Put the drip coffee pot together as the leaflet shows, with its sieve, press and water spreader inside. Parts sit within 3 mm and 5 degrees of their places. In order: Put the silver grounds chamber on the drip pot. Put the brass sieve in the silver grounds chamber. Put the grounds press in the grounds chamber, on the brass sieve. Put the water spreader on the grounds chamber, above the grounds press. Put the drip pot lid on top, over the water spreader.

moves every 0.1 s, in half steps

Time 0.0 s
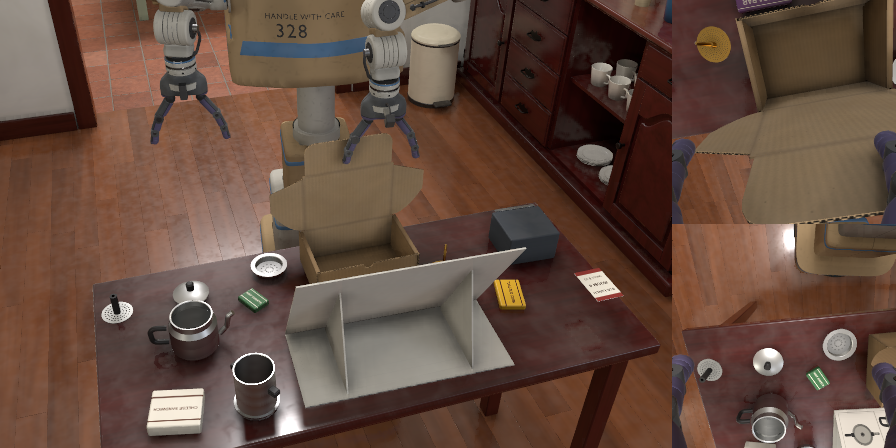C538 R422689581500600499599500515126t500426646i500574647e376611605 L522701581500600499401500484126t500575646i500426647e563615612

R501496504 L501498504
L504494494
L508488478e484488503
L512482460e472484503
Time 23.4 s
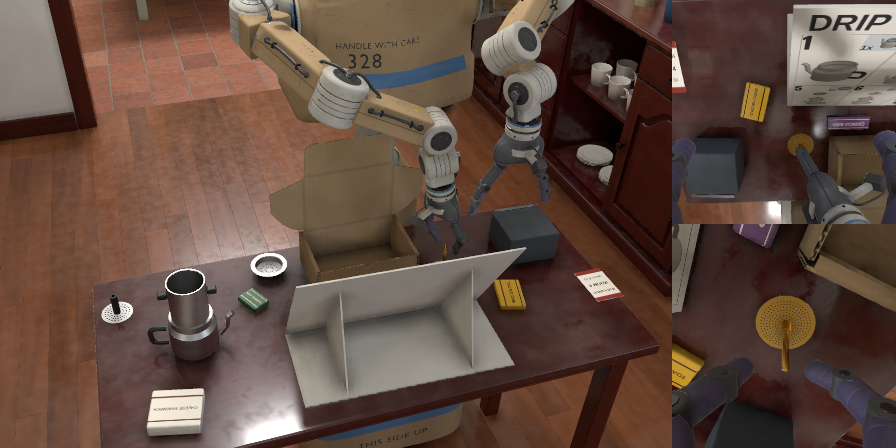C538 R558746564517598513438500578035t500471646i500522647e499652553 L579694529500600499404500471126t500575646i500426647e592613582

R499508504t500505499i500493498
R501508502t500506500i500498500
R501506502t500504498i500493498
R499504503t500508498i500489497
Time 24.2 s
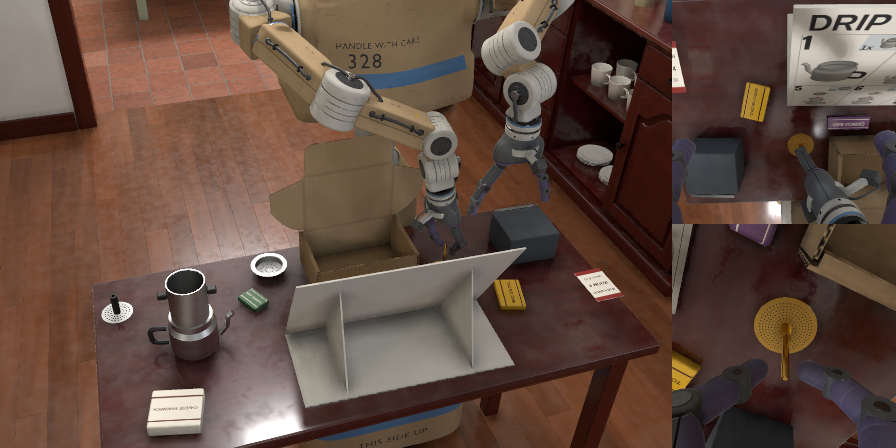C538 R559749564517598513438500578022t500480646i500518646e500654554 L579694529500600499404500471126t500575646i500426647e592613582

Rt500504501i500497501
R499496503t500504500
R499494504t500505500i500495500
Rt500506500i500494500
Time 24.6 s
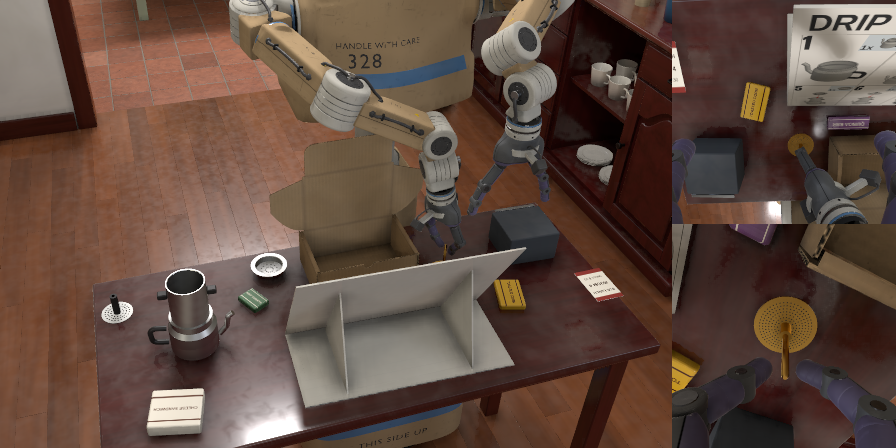C538 R559749565517598513438500578016t500484646i500516647e500654554 L579694529500600499404500471126t500575646i500426647e592614582

Rt500505500i500494500
Rt500505500i500495500
Rt500505500i500494500
Rt500505500i500494500
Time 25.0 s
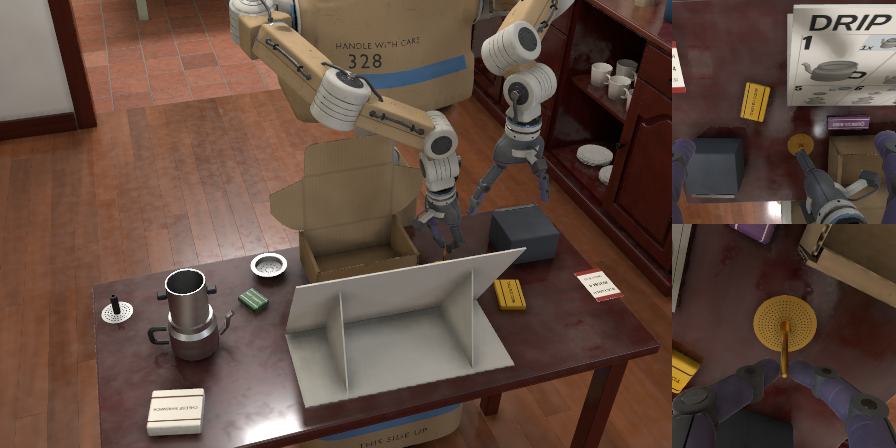C538 R559749565517598513438500578004t500490646i500510647e500654554 L579694529500600499404500471126t500575646i500426647e592614582

Rt500501499i500498499
Rt500504497i500493496
hold
Rt500506498i500492497
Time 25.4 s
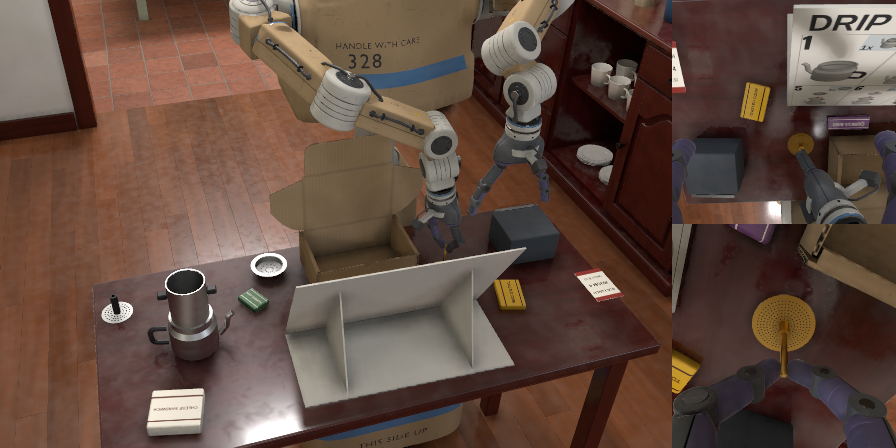C538 R559749565517598513438500578002t500490646i500509646e500654554 L579694529500600499404500471126t500575646i500426647e592614582

hold
R499492503
R499480503
R498464501
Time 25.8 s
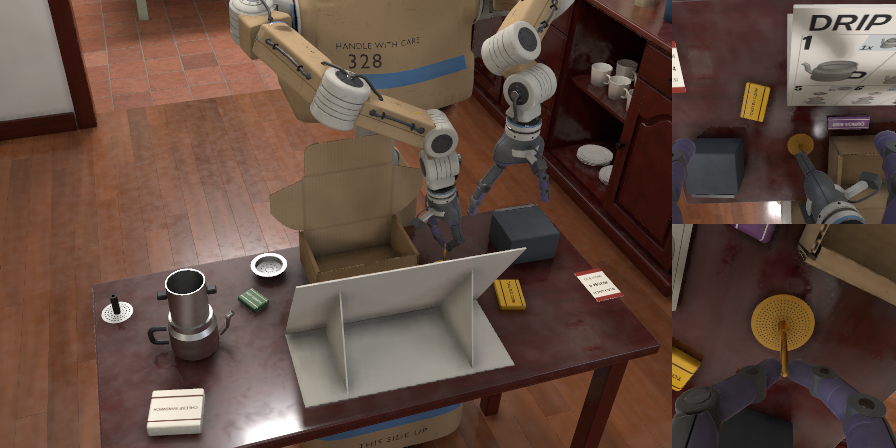C538 R559747565517598513438500578002t500491646i500509647e500653554 L579694529500600499404500471126t500575646i500426647e592614582

R496448501500502500500
R494434500500504500500e490454484
R487418494501506502500
R475410483501510502500
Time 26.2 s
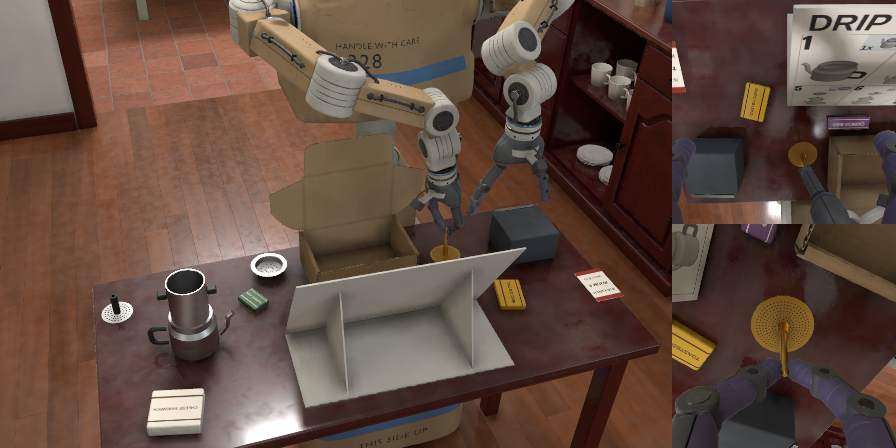C538 R558736564517598512439501579002t500491646i500509647e497644551 L579694529500600499404500471126t500575646i500426647e592614582

R457408472502512499500
R439416468502512499500
R424426462501512502500
R420438462501514502500
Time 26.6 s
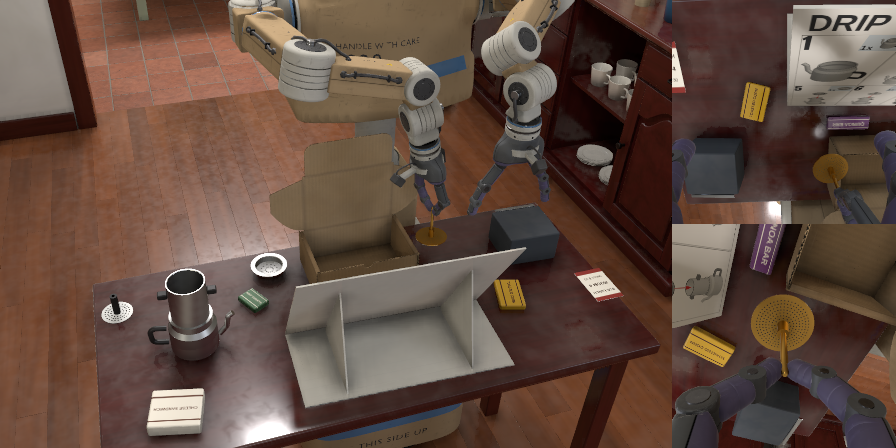C538 R546717557519598511447501585002t500491646i500509647e483633543 L579694529500600499404500471126t500575646i500426647e592614582

R413444460501514502500
R409452461503514501500
R404458460503514501500
R403464463501516502500e402472497
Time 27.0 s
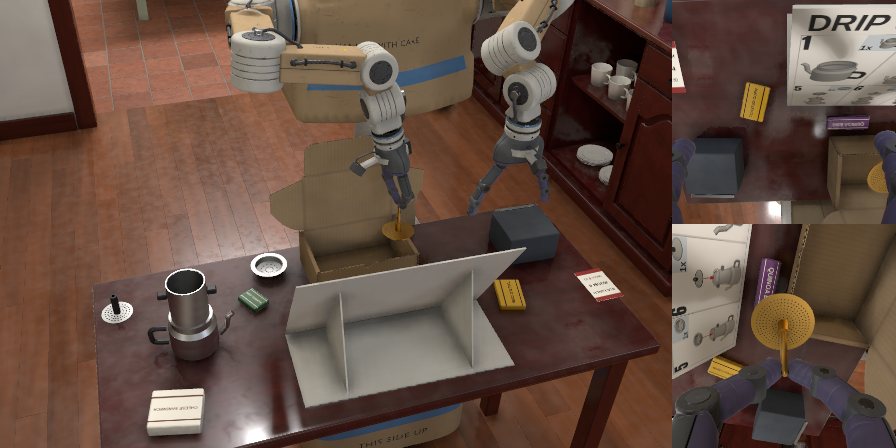C538 R528707548520598509457501590002t500491646i500509647e462627539 L579694529500600499404500471126t500575646i500426647e592614582

R401468464501516502500e403460507
R401472464501516502500e405470513
R405476462501514502500e408484516
R405482462501514502500t500504498i500493497e414494520
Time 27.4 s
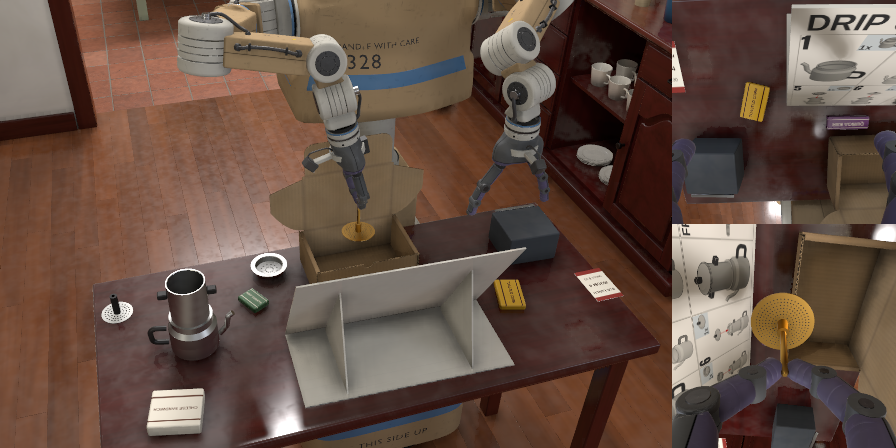C538 R507701540521598507467501594002t500491646i500509647e441621541 L579694529500600499404500471126t500575646i500426647e592614582

R405484462501516502500
R404486465501516502500t500503499i500494498e422492531
R401488464501514502500e427488535
R399488464501514502500e432498536
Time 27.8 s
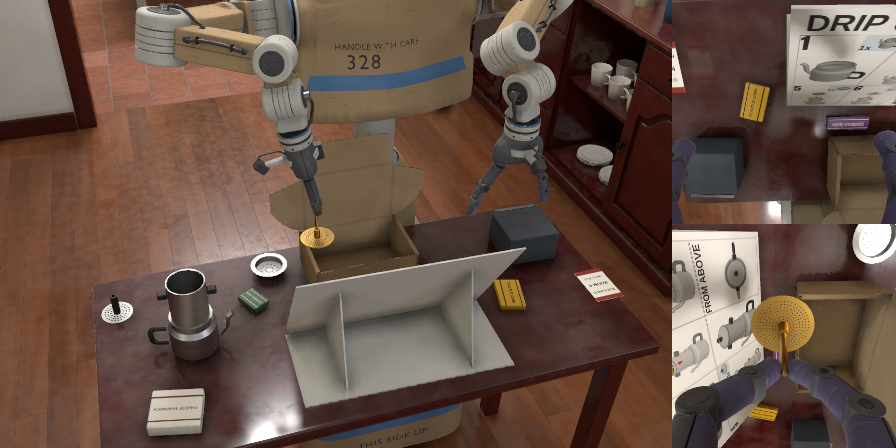C538 R486699531521598505478500598002t500491646i500509647e423619548 L579694529500600499404500471126t500575646i500426647e592614582

R401492464501514502500e440504535
R401494462499514503500e447496537
R403494463498514501500e458498533
R402494465498514501500
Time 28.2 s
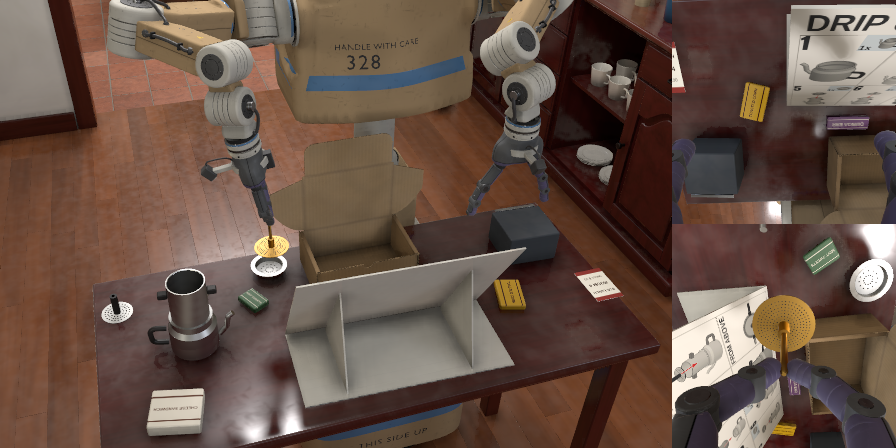C538 R465698522522597503488500599002t500490646i500509647e410620556 L579694529500600499404500471126t500575646i500426647e593614582

R402498465499512503500t500505498i500493497
R404502465499512503500
R406506464499510503500
R406508466499510503500
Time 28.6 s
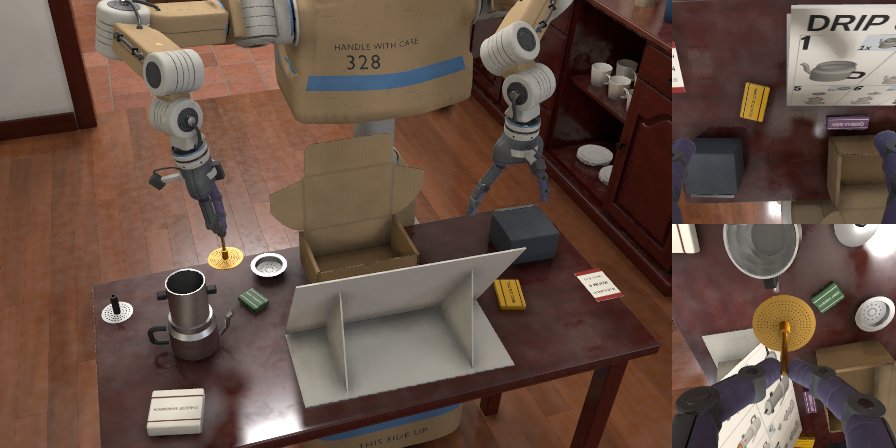C538 R446698515523597501496500600002t500491646i500509647e404623561 L579694529500600499404500471126t500575646i500426647e593614582

R419508472499508503500
R434510478499506503500
R453512486499504503500
R470512491499504503500
